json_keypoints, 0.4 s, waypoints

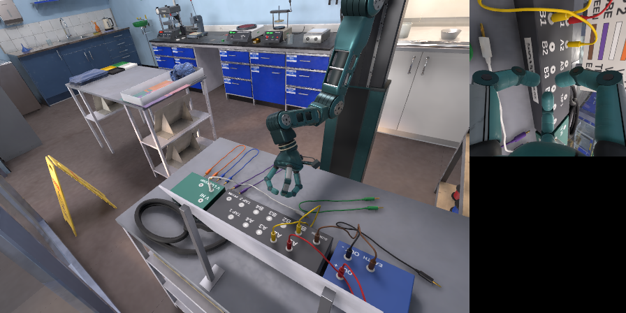R 567 -30 919, 75 17 -64, 62 -54 57, 25, tips 0 -21 137, 18 10 136, -18 10 136. Base. Camera 1043 224 1503, -59 -54 -60, -59 79 -12
{"arm": {"points": [477.7, -51.1, 996.1, 553.6, -18.1, 906.4, 581.2, -42.4, 932.0], "thumb": [0.0, -20.9, 136.8], "index": [17.6, 10.2, 136.4], "middle": [-18.1, 10.5, 136.2]}, "base": [0.0, 0.0, 0.000]}

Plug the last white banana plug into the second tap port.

{"arm": {"points": [472.6, -55.6, 982.7, 532.1, -14.7, 884.3, 566.4, -21.1, 912.6], "thumb": [0.0, -20.8, 136.5], "index": [17.1, 10.1, 136.0], "middle": [-18.2, 10.1, 136.3]}, "base": [-0.1, 0.0, 0.000]}
